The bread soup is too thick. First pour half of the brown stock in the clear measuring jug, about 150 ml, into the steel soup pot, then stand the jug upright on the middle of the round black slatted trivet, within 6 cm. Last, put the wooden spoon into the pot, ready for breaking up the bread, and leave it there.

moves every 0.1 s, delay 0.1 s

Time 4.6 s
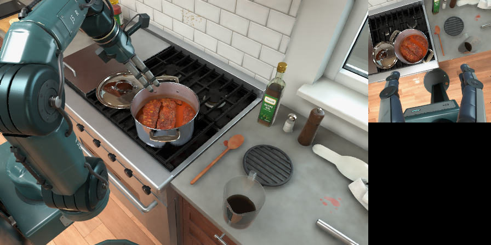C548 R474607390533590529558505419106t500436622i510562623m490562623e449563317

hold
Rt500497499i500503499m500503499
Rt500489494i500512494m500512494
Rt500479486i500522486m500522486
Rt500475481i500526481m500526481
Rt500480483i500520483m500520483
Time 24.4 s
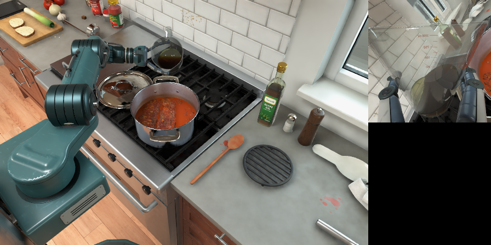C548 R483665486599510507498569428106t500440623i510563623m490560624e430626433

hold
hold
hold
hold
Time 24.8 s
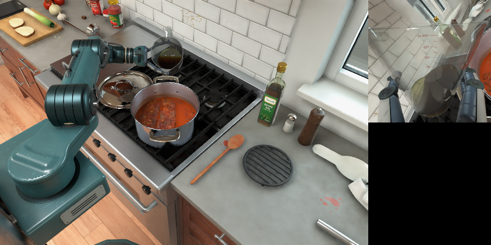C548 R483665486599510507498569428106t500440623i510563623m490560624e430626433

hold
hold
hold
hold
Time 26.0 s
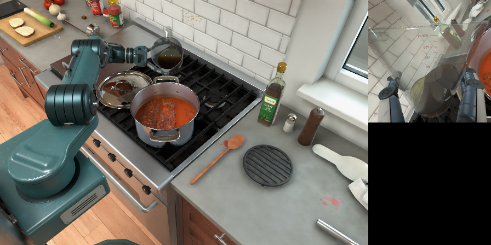C548 R483665486599510507498569428106t500440623i510563623m490560624e430626433

hold
hold
hold
hold
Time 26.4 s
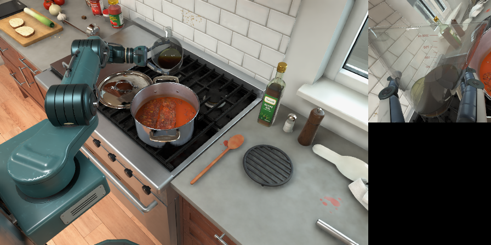C548 R483665486599510507498569428106t500440623i510563623m490560624e430626433

hold
hold
hold
hold
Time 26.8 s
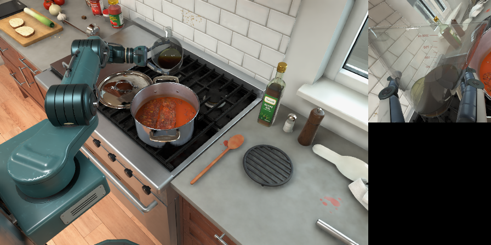C548 R483665486599510507498569428106t500440623i510563623m490560624e430626433

hold
hold
hold
hold
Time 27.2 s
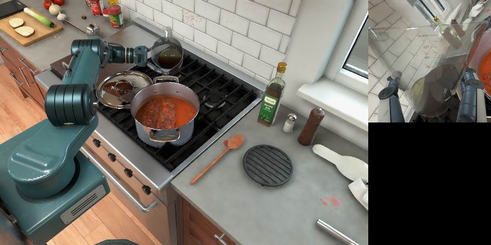C548 R483665486599510507498569428106t500440623i510563623m490560624e430626433

hold
hold
hold
hold
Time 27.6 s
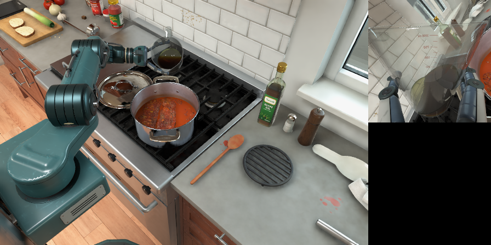C548 R483665486599510507498569428106t500440623i510563623m490560624e430626433

hold
hold
hold
hold
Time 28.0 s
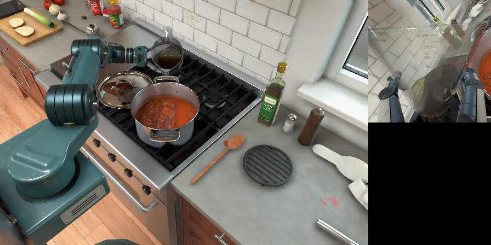C548 R483665486599510507498569428106t500440623i510563623m490560624e430626433

hold
hold
hold
hold
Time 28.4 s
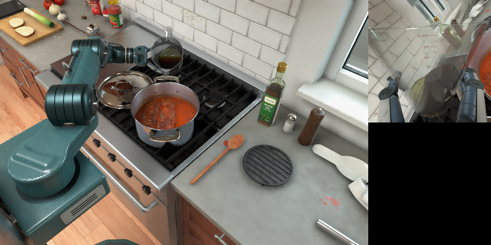C548 R483665486599510507498569428106t500440623i510563623m490560624e430626433

hold
hold
hold
hold
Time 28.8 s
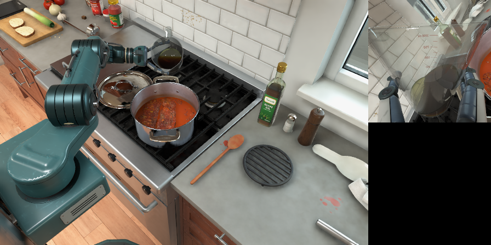C548 R483665486599510507498569428106t500440623i510563623m490560624e430626433

hold
hold
hold
hold
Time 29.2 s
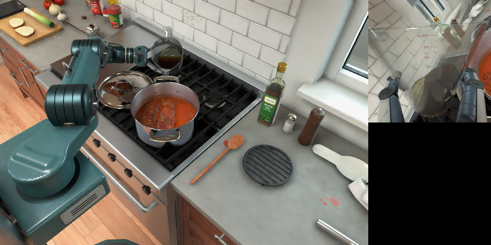C548 R483665486599510507498569428106t500440623i510563623m490560624e430626433

hold
hold
hold
hold
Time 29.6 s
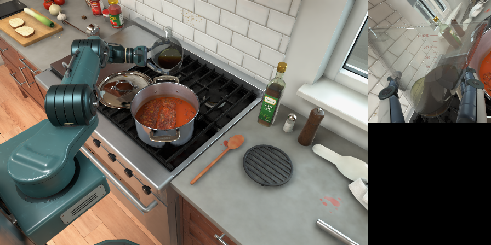C548 R483665486599510507498569428106t500440623i510563623m490560624e430626433

hold
hold
hold
hold
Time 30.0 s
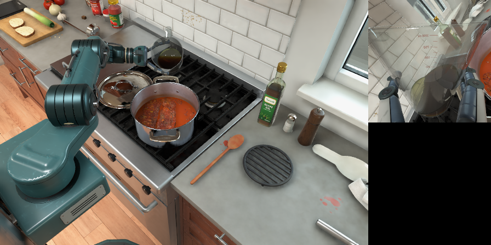C548 R483665486599510507498569428106t500440623i510563623m490560624e430626433

hold
hold
hold
hold
